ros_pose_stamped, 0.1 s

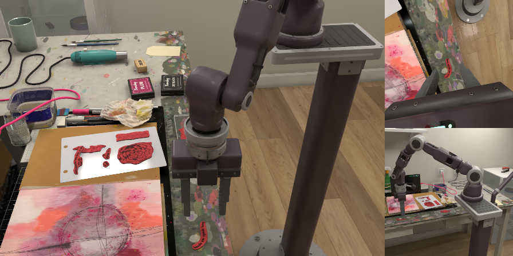R 371 354 67, 0 -1 -100, -100 7 0, 53. Camera 446 834 608, -9 -80 -60, -99 11 0
pose: {position: {x: 0.3711, y: 0.3539, z: 0.0672}, orientation: {x: 0.680, y: -0.733, z: 0.003, w: 0.005}}
gripper: {position: 0.0527}

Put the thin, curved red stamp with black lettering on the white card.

pose: {position: {x: 0.3720, y: 0.3588, z: 0.0645}, orientation: {x: 0.679, y: -0.734, z: -0.002, w: -0.001}}
